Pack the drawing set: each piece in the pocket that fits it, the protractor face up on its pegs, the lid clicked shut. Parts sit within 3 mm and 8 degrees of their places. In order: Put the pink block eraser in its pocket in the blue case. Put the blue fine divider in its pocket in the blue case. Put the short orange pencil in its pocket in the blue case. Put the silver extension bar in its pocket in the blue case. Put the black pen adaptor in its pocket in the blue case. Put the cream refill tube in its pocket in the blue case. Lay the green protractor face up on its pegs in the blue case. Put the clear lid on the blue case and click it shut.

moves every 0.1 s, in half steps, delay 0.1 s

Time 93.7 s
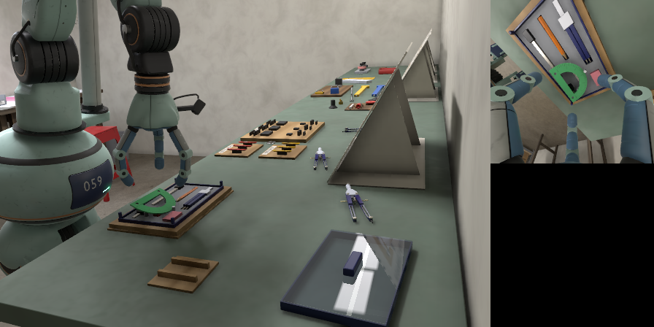C517 R455558439489599504497504400088t500442647i544525647m458524646e426428477

R489500506490600514500t500509500i490494490m512493488
R489500506488598514500t500509499i489494489m510494491
R489500506487598517500t500512493i490494492m510494494
R491500505485596518500t500512490i490495496m509495498
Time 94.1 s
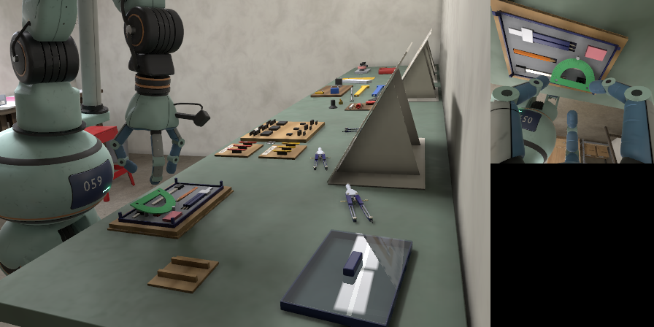C517 R453558440483598507430493429060t500453647i530517637m472516635e427429477

R490502503483596518500t500513487i491495498m505497499
R489502504481596519500t500511492i495497500m504498500
R489500504478590517500t500509496i497498500
R491506505480578517500t500507499
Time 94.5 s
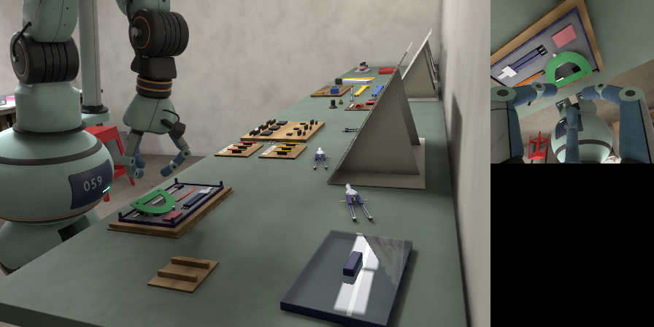C517 R450558441476596510403476493036t500469634i520512633m480512633e428431475

R493514504485560513500t500505500
R496524501492536507500t500505500
R499528498495516504500
R500522500
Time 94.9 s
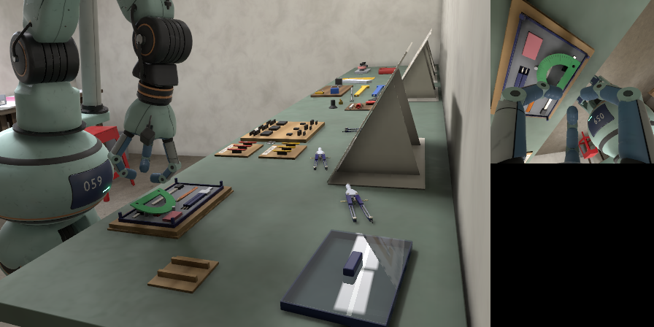C517 R449561442472595511413469539029t500476633i519511633m481511633e430433474

hold
hold
R500512500
R502526499
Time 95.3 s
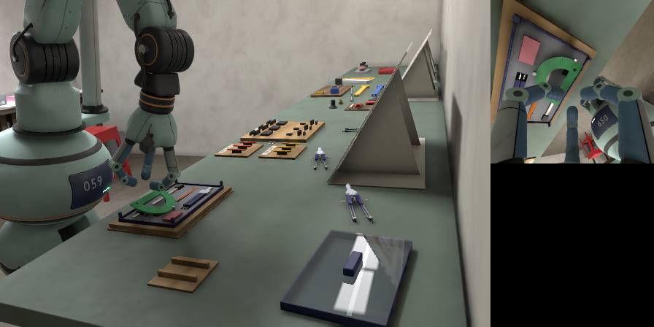C517 R449564442471595511414469541027t500478633i519511633m481511633e432434473

R502530499
R502524499
R500516500
R498510501
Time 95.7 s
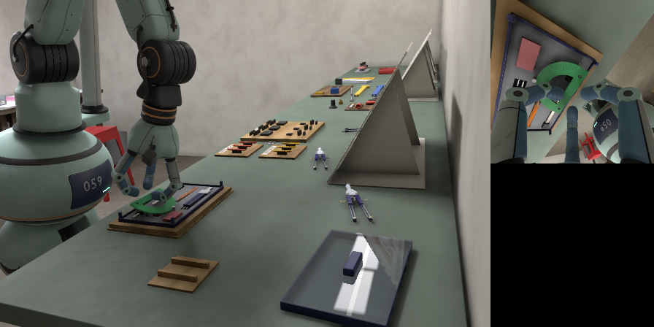C517 R449569442471595511414469541027t500478633i519511633m481511633e434437470

hold
hold
hold
Rt500504500i495497500m504497500
hold
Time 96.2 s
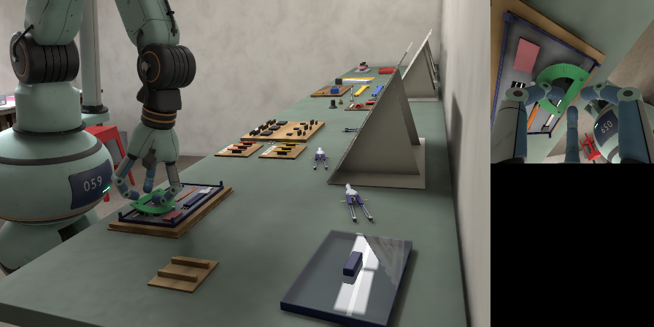C517 R449570442471595511414469541027t500478633i519511633m481511633e435438470

Rt500504500m505497500
Rt500504500i495497500m505497500
Rt500504500i495497500m505497500
Rt500499499i495497499m505497499
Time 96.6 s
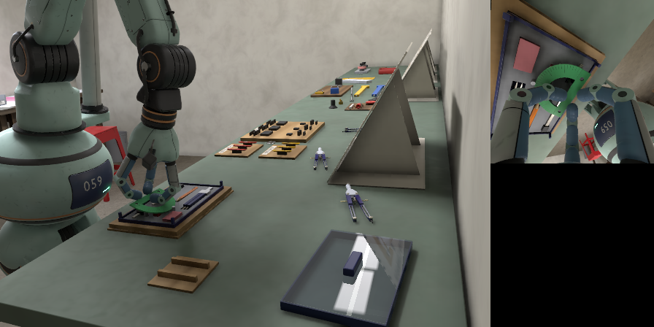C517 R449570442471595511414469541017t500483633i514508634m486508633e435438470

Ri494496499m506496499
Ri494496498m506496498
Ri494496499m505496499
Ri494496499m505496499
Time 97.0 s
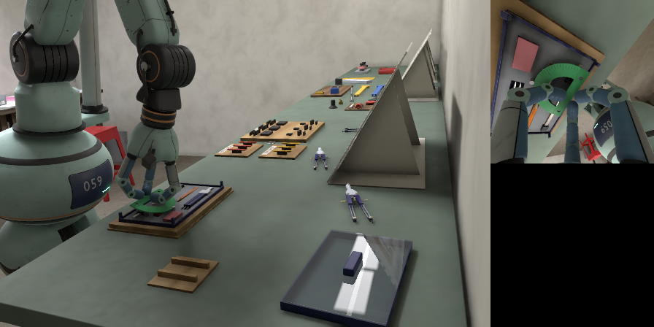C517 R449570442471595511414469541011t500481633i509506634m491506634e435438470

Rm505496499
Rt500502499i498497497m503498497
Rt500505498i496496495m505496495
Rt500506497i494495493m507495493
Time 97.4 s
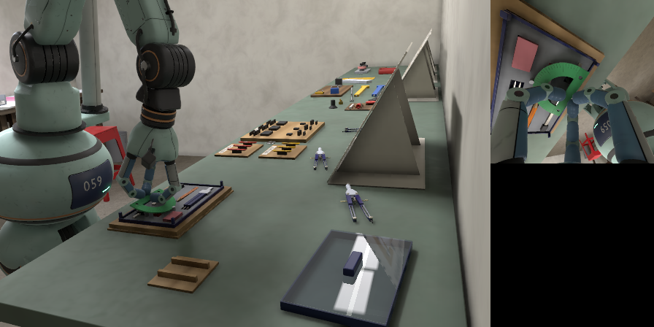C517 R448570442471595511414469541009t500481633i507506634m492506634e435438470

Rt500506497
hold
hold
R502498499499500498500m506495495
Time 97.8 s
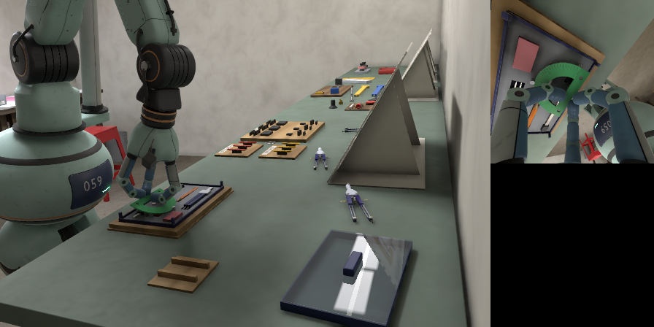C517 R449570442471595511414469541008t500481633i507506633m493506633e435438470

R500496500499500496500
R502496499497500490500
R504498499494498481500
R506500500488496470500
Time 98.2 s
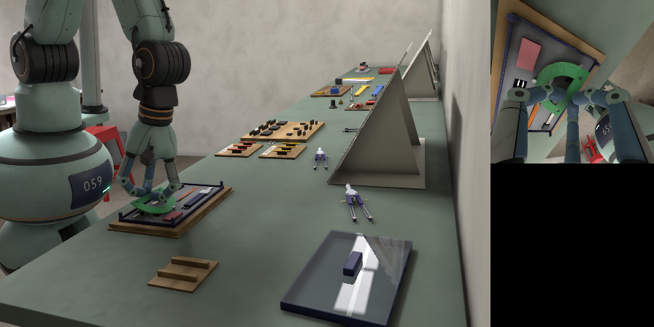C517 R449569442476597509412475541008t500481633i507506633m493505633e433436471

R510500499484496463500
R514500498484498463500t500503499i493494495m507495495
R515502495485498465500m506494495
R501502497503500510500
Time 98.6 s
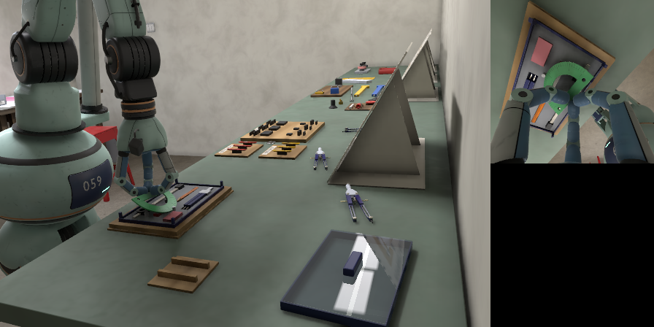C517 R450569442501600499409502540005t500487630i505508632m494507632e427430474

Rt500499501i496493498m504494497
Rt500500501m505497497
hold
Ri496495497
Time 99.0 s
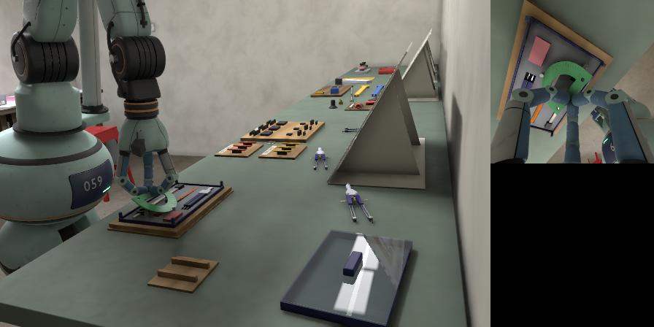C517 R450569442494600501409494540003t500487631i505505632m493505632e427431474

Rm506496497
R505500496i497496498m505497498
R503492497499500498500t500497501i503499500m499500499
R503490497500500494500t500493501i510504500m491505500
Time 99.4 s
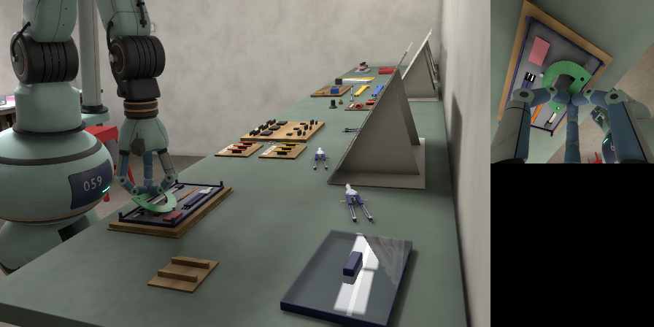C517 R450569442494600501409494540002t500487631i505505632m493504633e427431474

R502496499499500490500t500491501i513506500m488507500
R498500501499500492500t500494501i512506501
R498500501499500496500i507504501
R500500500499500498500
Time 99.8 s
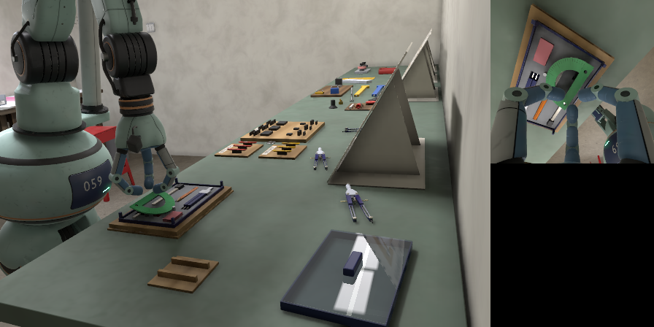C517 R450568442500600500409500540024t500479632i517510632m483510632e425429475

R500500500
hold
hold
R500486500
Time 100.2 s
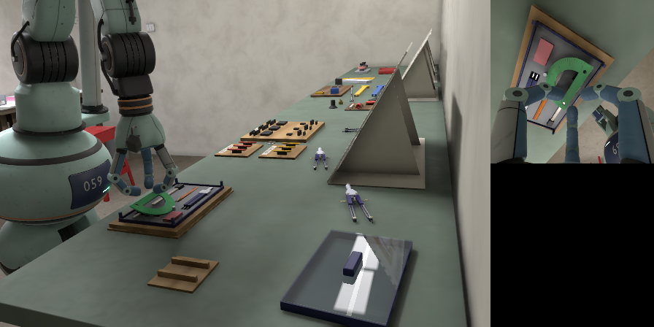C517 R450568442500600500409500540027t500479633i519511633m481511633e425429475

R500472500501500502500
R499476498503500510500
R501490496507498517500
R499498492513498527500
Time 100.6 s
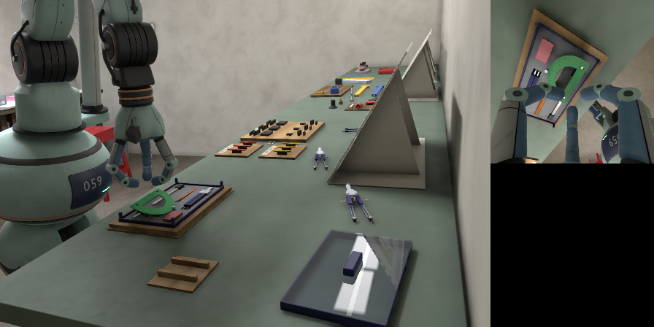C517 R450563442496600502409496540027t500479633i519511633m481511633e424427477

R497500490516498537500
R498500492512498532500
R499500496509498520500
R499500498
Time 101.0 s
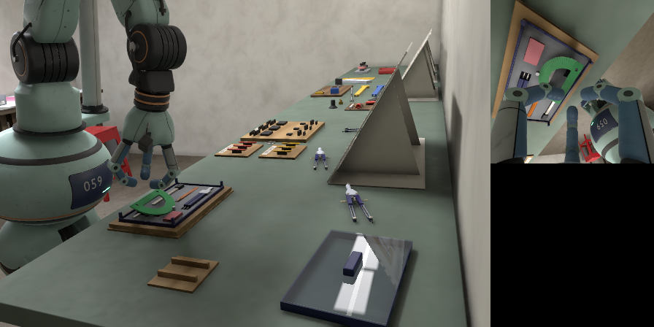C517 R449563440474596511411472537027t500479633i519511633m481511633e430433473

R500500500501500504500
R500500500
hold
R500502500
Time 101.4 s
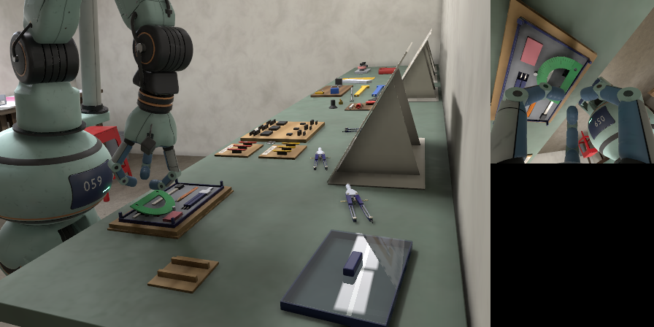C517 R449563440471595512412469537027t500479633i519511633m481511633e431435472

R500514500
R499528498
R499530498
R500524500
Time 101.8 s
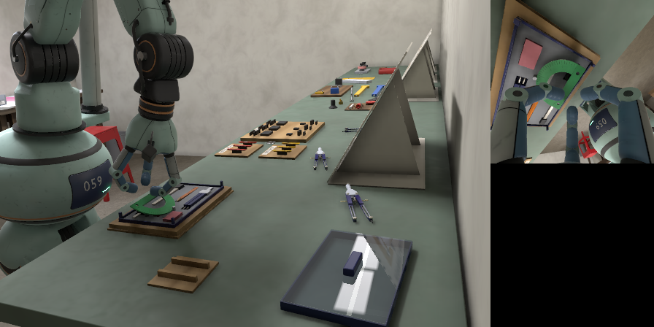C517 R449567440471595512412469537027t500479633i519511633m481511633e433436470

R501516502
R500510500
hold
hold
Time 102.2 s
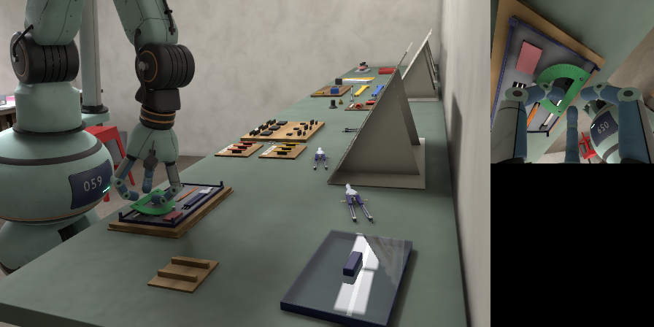C517 R449570440471595512412469537027t500479633i519511633m481511633e434439469

hold
Rt500506500i496497500m504497500
hold
Ri495497500m504497500
Rt500504500i495497500m505498500
Rt500499499i495497499m500500499
